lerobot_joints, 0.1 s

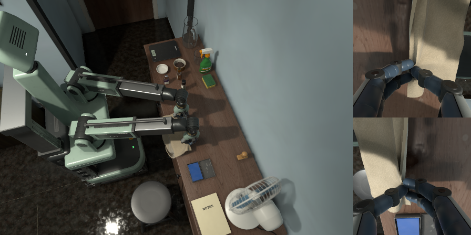R joints 17 101 167 0 -101 -18, 600 -342 867, -1 0 -100, 100 1 -1, 0, tips 0 -16 142, 12 -5 144, -12 -4 143. L joints -32 100 229 0 -100 32, 593 -169 868, 0 0 -100, -100 0 0, 0, tips 0 7 145, 12 -6 147, -12 -6 145. Torso joints 492. Camera 397 -777 2134, 12 43 -89, 96 -27 0
{"right_j1.pos": 17.3, "right_j2.pos": 100.8, "right_j3.pos": 167.1, "right_j4.pos": -0.2, "right_j5.pos": -101.1, "right_j6.pos": -17.6, "right_grip.pos": 0, "right_thumb_x.pos": 0.0, "right_thumb_y.pos": -15.5, "right_thumb_z.pos": 142.2, "right_index_x.pos": 11.5, "right_index_y.pos": -5.5, "right_index_z.pos": 143.6, "right_middle_x.pos": -11.5, "right_middle_y.pos": -3.9, "right_middle_z.pos": 142.9, "left_j1.pos": -32.0, "left_j2.pos": 99.8, "left_j3.pos": 229.3, "left_j4.pos": -0.1, "left_j5.pos": -99.7, "left_j6.pos": 32.0, "left_grip.pos": 0, "left_thumb_x.pos": 0.0, "left_thumb_y.pos": 6.6, "left_thumb_z.pos": 144.5, "left_index_x.pos": 11.5, "left_index_y.pos": -6.1, "left_index_z.pos": 146.6, "left_middle_x.pos": -11.5, "left_middle_y.pos": -6.4, "left_middle_z.pos": 144.5, "t1.pos": 491.6}

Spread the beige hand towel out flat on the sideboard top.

{"right_j1.pos": 17.3, "right_j2.pos": 100.8, "right_j3.pos": 167.4, "right_j4.pos": -0.2, "right_j5.pos": -101.1, "right_j6.pos": -17.7, "right_grip.pos": 0, "right_thumb_x.pos": 0.0, "right_thumb_y.pos": 14.7, "right_thumb_z.pos": 123.5, "right_index_x.pos": 11.5, "right_index_y.pos": -28.9, "right_index_z.pos": 126.5, "right_middle_x.pos": -11.5, "right_middle_y.pos": -26.2, "right_middle_z.pos": 127.6, "left_j1.pos": -32.0, "left_j2.pos": 99.8, "left_j3.pos": 229.5, "left_j4.pos": -0.1, "left_j5.pos": -99.8, "left_j6.pos": 32.0, "left_grip.pos": 0, "left_thumb_x.pos": 0.0, "left_thumb_y.pos": -28.6, "left_thumb_z.pos": 117.2, "left_index_x.pos": 11.5, "left_index_y.pos": 25.4, "left_index_z.pos": 126.3, "left_middle_x.pos": -11.5, "left_middle_y.pos": 20.5, "left_middle_z.pos": 128.2, "t1.pos": 491.6}
